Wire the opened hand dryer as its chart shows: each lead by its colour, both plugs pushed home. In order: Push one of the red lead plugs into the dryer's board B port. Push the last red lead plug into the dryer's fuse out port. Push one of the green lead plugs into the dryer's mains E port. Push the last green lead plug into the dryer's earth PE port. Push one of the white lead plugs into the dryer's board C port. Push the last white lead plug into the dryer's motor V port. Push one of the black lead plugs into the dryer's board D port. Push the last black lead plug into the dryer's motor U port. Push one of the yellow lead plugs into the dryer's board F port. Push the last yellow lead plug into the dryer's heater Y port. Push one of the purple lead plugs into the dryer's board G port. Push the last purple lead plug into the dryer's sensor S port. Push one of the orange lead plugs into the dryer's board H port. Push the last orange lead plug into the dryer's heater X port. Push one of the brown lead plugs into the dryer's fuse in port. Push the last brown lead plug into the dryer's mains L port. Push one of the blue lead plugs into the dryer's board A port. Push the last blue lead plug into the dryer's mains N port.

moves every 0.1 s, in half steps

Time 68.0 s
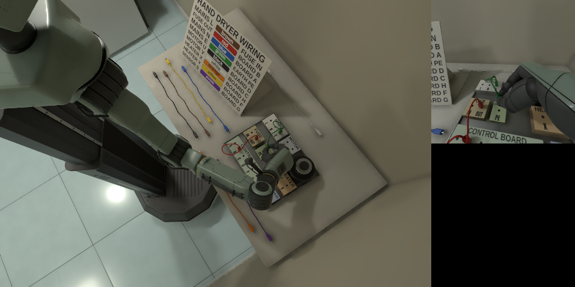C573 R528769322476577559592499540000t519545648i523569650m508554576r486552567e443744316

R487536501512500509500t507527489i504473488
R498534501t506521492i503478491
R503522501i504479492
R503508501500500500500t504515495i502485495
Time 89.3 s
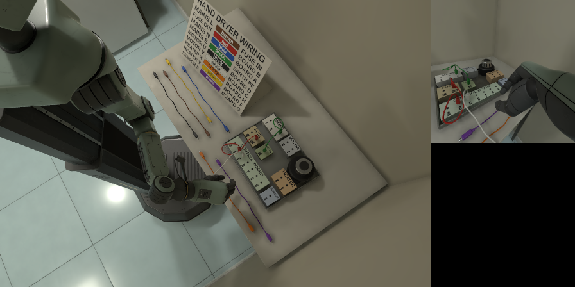C573 R487763292534586538590482459009t519536649i521576650m508553589r486548580e407745355

R459454436492532486500
R468454440492528486500
R476458446493524488500
R481462453495520489500
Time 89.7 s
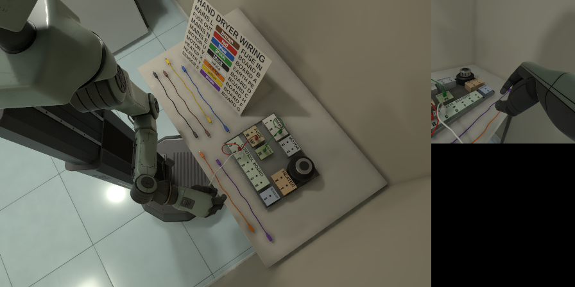C573 R480753279550583524576470443009t519536649i521576650m508553589r486548580e412745358

R481468462495516491500
R488480477497510495500
hold
hold
hold
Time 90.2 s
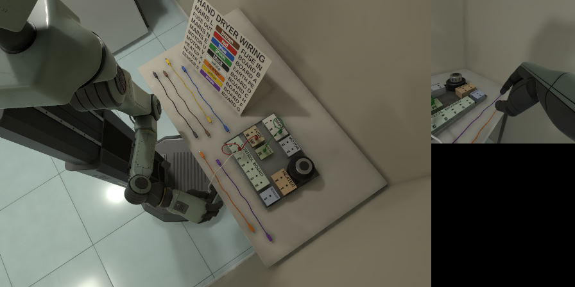C573 R477748273555581518570466437009t519536649i521576650m508553589r486548580e414745358

R500500500
B499500501
B495500507
B487500517
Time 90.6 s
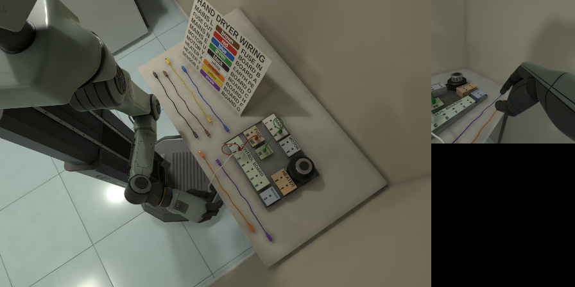C573 R477748274555581519571466438009t519536649i521576650m508553589r486548580e413745358

B478499529
B471499539
B465499545
R498500501 B459498552
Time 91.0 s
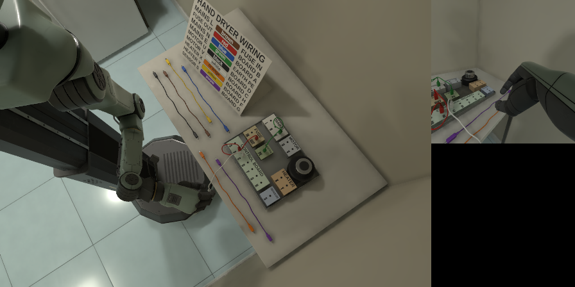C573 R470748282553581524577466446009t519536649i521576650m508553589r486548580e398745358

B455498559
B453497561
B452497563
B453497560
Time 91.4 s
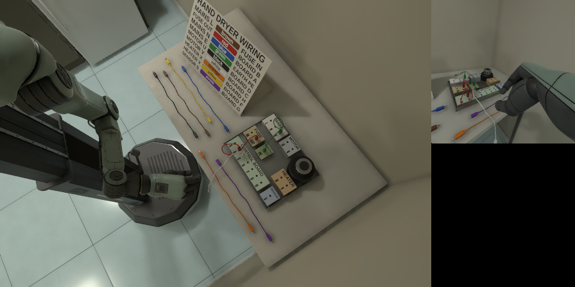C573 R458748294547581534586466461009t519536649i521576650m508553589r486548580e372745356

R502500499 B455497558
B458498554
B462498547
B468499540
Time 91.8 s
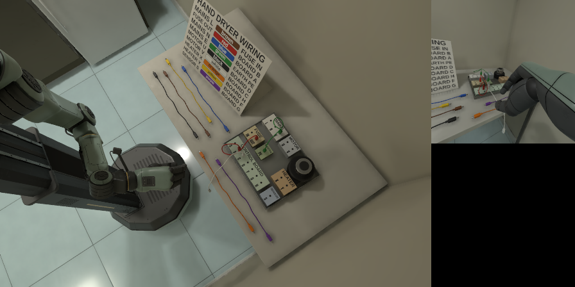C573 R443748304541581542591466478009t519536649i521576650m508553589r486548580e350745349

B476499531
B484499522
B491499511
R504502500
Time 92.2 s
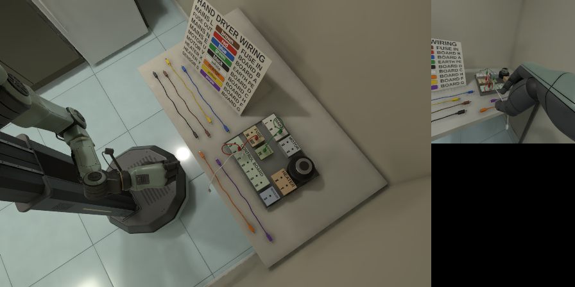C573 R439748306538581544592466483009t519536649i521576650m508553589r486548580e340745345

R502500499
hold
hold
R498502501 B500500500
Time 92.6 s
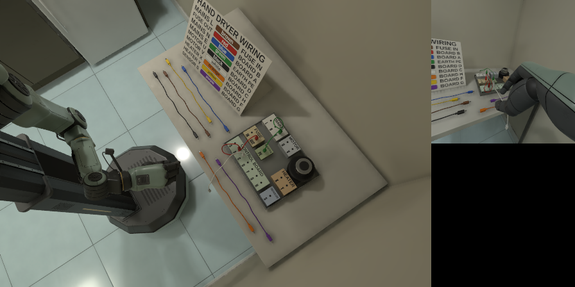C573 R439748305538581544592466483009t519536649i521576650m508553589r486548580e341745345

R497516507503502501500
R494530513507506503500
R489542523509508504500
R483550534512508504500
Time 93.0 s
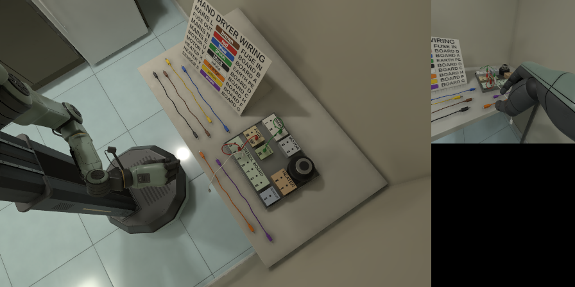C573 R437756309538580547592469477009t519536649i521576650m508553589r486548580e337743350

R481564538515510505500
R483576537516512507500
R484582531517514508500
R488580522514514508500
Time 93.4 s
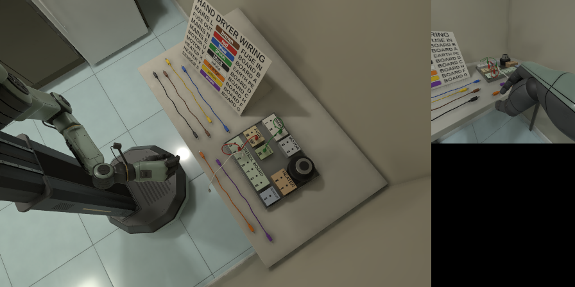C573 R434770316539576553591477466009t519536649i521576650m508553589r486548580e328738358

R496572517510512505500
R507560515507510503500
R514548515503506501500
R517534516
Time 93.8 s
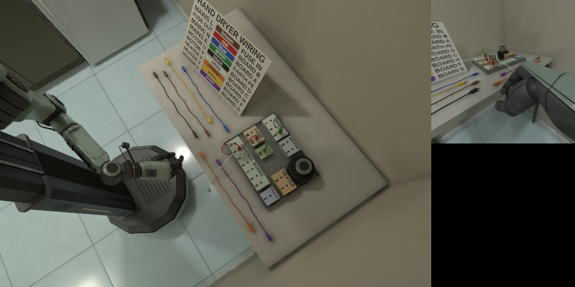C573 R435785320541573555589481459009t519536649i521576650m508553589r486548580e323737357

R511518510500502500500
hold
hold
hold
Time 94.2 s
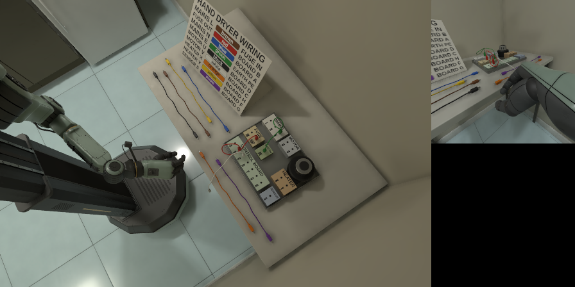C573 R436786321541573554589481458009t519536649i521576650m508553589r486548580e321737355

R504504491507504503500
R508508483516508507500
R515512472524514509500
R521516461531516512500
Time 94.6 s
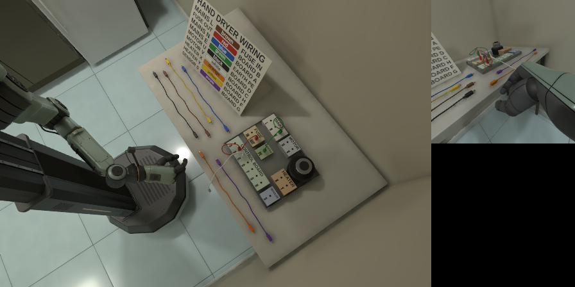C573 R439788317542567561586492449009t519536649i521576650m508553589r486548580e325739353

R526514454535518511500
R530510449537520510500
R531504448534518510500
R531500455527514509500
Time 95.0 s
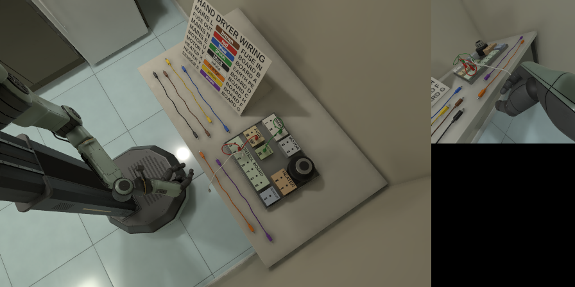C573 R444789308546554571579511440009t519536649i521576650m508553589r486548580e337744347

R530508484515510505500
R528518515506504501500
R521520527
R513514520t500502500i500499500
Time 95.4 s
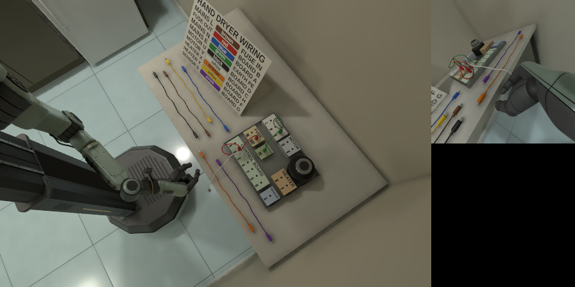C573 R451792308548549573576518438009t519536649i521576650m508553589r486548580e338745342

R506508510t500505500i500496500
hold
Rt500505500i501495500
Rt500504500i501495500
